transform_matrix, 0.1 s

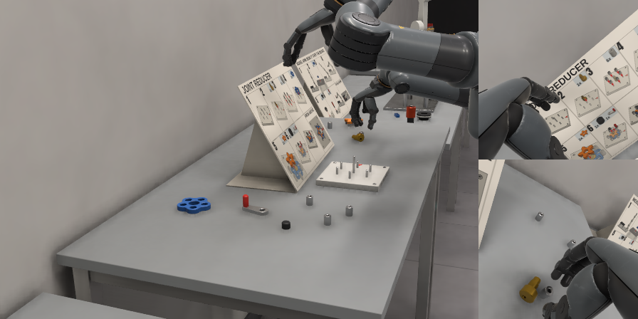R 464 -363 873, 0 -2 -100, 86 -51 1, 33, tips 16 22 123, 26 71 124, 6 72 125, -13 40 67. L 503 51 1134, 0 0 -100, -100 0 0, 96, tips 17 13 122, 29 -106 123, 6 -107 125, -18 -107 121. Camera 48 1517 1373, 39 -87 -31, -91 -40 -3
right matrix: 0.506 0.862 0.001 0.464 0.862 -0.506 -0.018 -0.363 -0.015 0.010 -1.000 0.873; gripper: 0.033; thumb: 0.016 0.022 0.123; index: 0.026 0.071 0.124; middle: 0.006 0.072 0.125; ring: -0.013 0.040 0.067
left matrix: 0.000 -1.000 -0.001 0.503 -1.000 0.000 0.000 0.051 0.000 0.001 -1.000 1.134; gripper: 0.096; thumb: 0.017 0.013 0.122; index: 0.029 -0.106 0.123; middle: 0.006 -0.107 0.125; ring: -0.018 -0.107 0.121

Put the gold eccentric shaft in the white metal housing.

right matrix: 0.506 0.862 0.002 0.467 0.862 -0.506 -0.010 -0.364 -0.007 0.007 -1.000 0.869; middle: 0.006 0.072 0.124
left matrix: 0.000 -1.000 -0.001 0.503 -1.000 0.000 -0.001 0.051 0.001 0.001 -1.000 1.134
